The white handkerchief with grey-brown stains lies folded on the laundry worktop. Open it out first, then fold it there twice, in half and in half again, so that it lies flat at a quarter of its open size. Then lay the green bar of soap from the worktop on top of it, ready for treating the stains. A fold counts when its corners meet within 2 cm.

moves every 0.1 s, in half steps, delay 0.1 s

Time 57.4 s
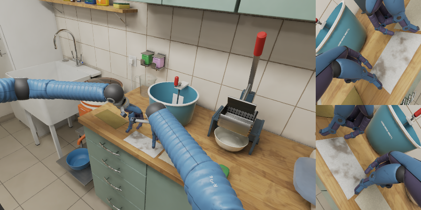C531 R507655419498600493527508596029t516510644i515572642m506536580r491532570e533585281 L477655441494600496418493444028t516490644i515428642m506464580r491469570e339612455

R504534498e498514506 L504538498
R501532498e496514510 L501534498
R500522500e496514510 L497524497
R497510500e499506504 L496508499
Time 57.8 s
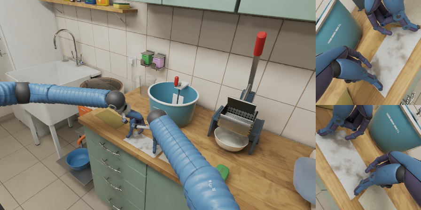C531 R508663419498600492527508596032t516508644i515574642m506535580r491532570e533588281 L479663440494600495417492444032t515492644i515426642m506465580r491469570e340616453

Re499504504 L497500500
hold
hold
hold
R498500499 L497500500
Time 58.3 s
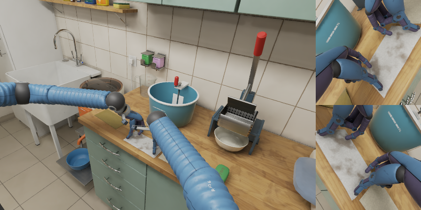C531 R508664419498600493527508596032t516508644i515574642m506535580r491532570e533588282 L478664441494600495417493444032t515492644i515426642m506465580r491469570e340617453

R497502500 L496504499
R497504497 L496506499
R497504497 L496508499
hold
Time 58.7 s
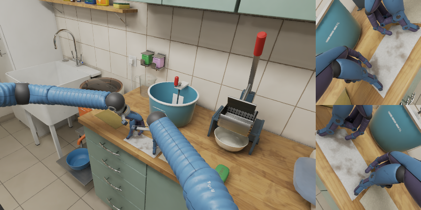C531 R508664419498600493527507596031t516508644i515574642m506535580r491532570e533589281 L478664441495600496417493444032t515492644i515426642m506465580r491469570e339617453

R498506499
hold
R496504499 L497508497
R494504500 L498508496
R490504502i500501501 L502506494i500499501
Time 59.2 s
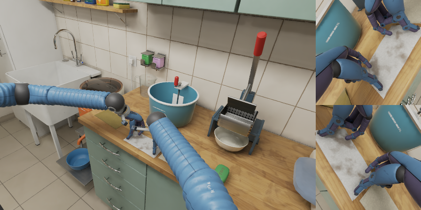C531 R508664419498600494527506596031t516508644i515574642m506535580r491532570e533589281 L479664441496600496417494444031t515492644i515426641m506465580r491469570e339617453

R488506505 L505506491
R486506504i500502501 L505508491
R490504502i500504501 Li500497502
L498506496i500496502
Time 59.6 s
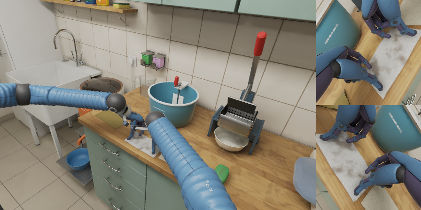C531 R507664420499600494527506596030t516508644i514572641m506535580r491532570e533589283 L480665440495600496417494444030t515492644i515428641m506465580r491469570e341618452

R494504500i501505502 Li501495502
L498508496i501494502
Rt499502500i501501501 Li501500501
Rt499505500i500496500 Lt499496500i500504501
Li500504500
Rt499505500 Lt499496500i500505500
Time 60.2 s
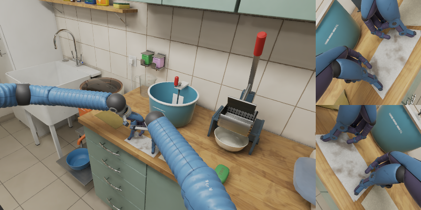C531 R507664420499600494527506596028t516510644i515571642m506535580r491532570e533589283 L480664439495600496417494444029t515491644i515429642m506465580r491469570e341618452

Rt499505500i501496501 Lt499496500i500505500
Rt499505500 Lt499495500
Rt499505500i500497501 Li500503501
Rt499505500i500496500 Lt499495500i500503501
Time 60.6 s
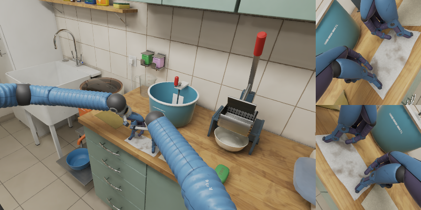C531 R507664420498600494527507596022t516515644i515567642m506536580r491532570e533589283 L480665439495600496417494444023t516488644i515435641m506464580r491469570e341618452

Rt499505500i500496500 Lt499495500i500503501
Rt499505500i500496500 Lt499495500i500504500
Rt499505500i500496500 Lt499495500i500504500
Rt499505500 Lt499495500i500504500
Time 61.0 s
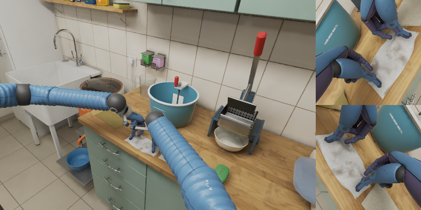C531 R507665420498600493527507596017t516518644i515564642m506536580r491532570e533589283 L480665439495600496417494444018t516485644i515438642m506464580r491469570e341618452

Rt499505500i500496500 Lt499495500
Rt499505500 Li500503501
Ri500496500 Lt498495500i500503501
Rt498505500i500496500 Li500504501
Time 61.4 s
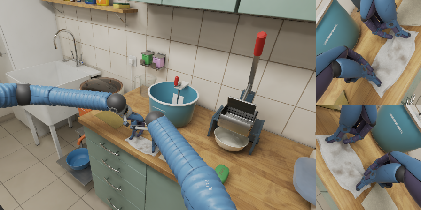C531 R507664420498600493527507596014t516520644i515562642m506536580r491532570e533589283 L480665439495600496417494444015t516482644i515441642m506464580r491469570e341618452

Ri500495500 Lt499495500i500504500
Rt499505500 Lt499495500i500505500
Rt499505500i500495500 Lt499495500i500505500
Ri500495500 Lt499495500
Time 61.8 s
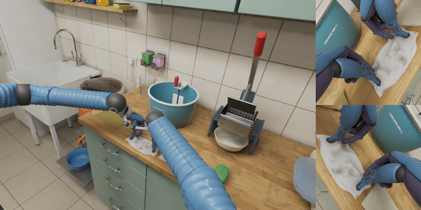C531 R507664420498600493527507596012t516521644i515559642m506536580r491532570e533589283 L480665439495600496417494444011t516481644i515445642m506464580r491469570e341618452

Rt499505500i500495500 Li500504500
Ri500494500 Lt499495500i500504500
Rt499505500i500494500 Li500504500
Ri500494500 Li500504500
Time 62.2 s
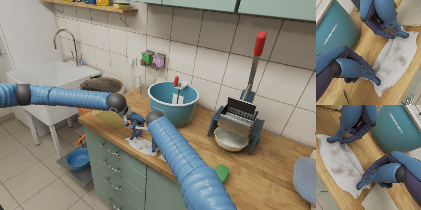C531 R507664420498600493527507596008t516522644i515555643m506536580r491532570e533589283 L480665439495600496417493444007t516480644i515450642m506464580r491469570e341618452

Ri500494500 Lt499495500i500504500
Rt498505500i500499500 Lt499500500i500504500
Li500499500
Rt499505500 Lt499485500i502511494m500502499r500500498
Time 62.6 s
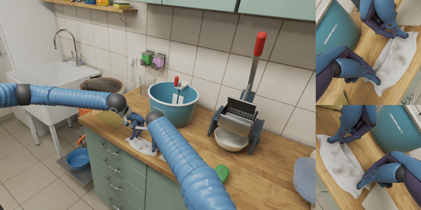C531 R507664420498600493527507596005t516523644i515550643m506536580r491532570e533589283 L480665439495600496417493444005t516479644i515454642m506464580r491469570e342618452

Ri500501500 Lt500470498i504522487m500501496r500500496
Rt499505500 Lt501459495i505529481m500500496
Rt499501500 Li505526483m501500496r500500496
Rt499513500i502487495m500498499r500500499 Lt501461495m501500496r500499496
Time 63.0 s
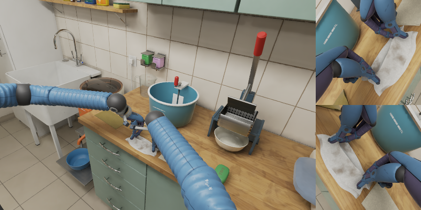C531 R507665420498600493527507596004t516524644i515551642m506536580r491532570e533589283 L480665439494600495417493444000t516476644i517459639m506464578r491469567e342618452

Rt500528498i504475487m500499496r500500496 Li505527483
Rt502540494i506469480 Lm500500496r500499497
Rt502539494i505472482m501500496r500500496 Lr500499497
Ri505471482m501500496r500501496 Lr500499497
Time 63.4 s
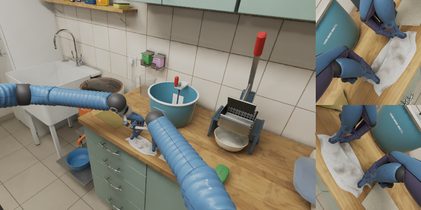C531 R507664420498600493527508596000t516528645i516545640m506536578r491532567e533589283 L480665439494600495417493444000t516475645i516458639m506463577r491467563e342618452

R497504497498500499500t502538494 Lm500500496r500499497
Rr500501497 Lr500499498
R497506500499500502500m500500496r500501497 L497506500499500502500m501500496r500498498
R497506500499500502500r500501497
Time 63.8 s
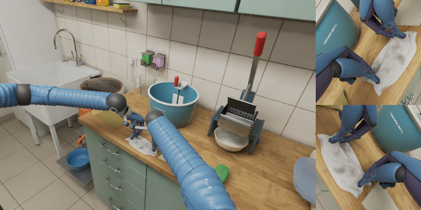C531 R506664420498600492527508596000t516529645i516545640m506536577r491533563e533589284 L480665439494600495417493444000t516475645i516458639m506463575r491466559e342618452

Rr500501497 L497506500500500503500m500500496
R497504497498500499500t502538493m501500496r500501498 Lm500500496
R498504499497500500500r500502498
L496506502499498502500m500500496
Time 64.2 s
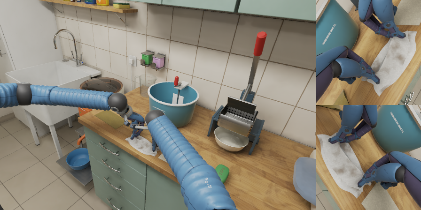C531 R507664420498600491527509596000t516529645i516545640m506537576r491534559e533589284 L480665439493600495417491445000t516475645i516458639m506462573r491464558e343617452

hold
R497504497
R497504497497500500500 L496504499499500502500m501500497
hold
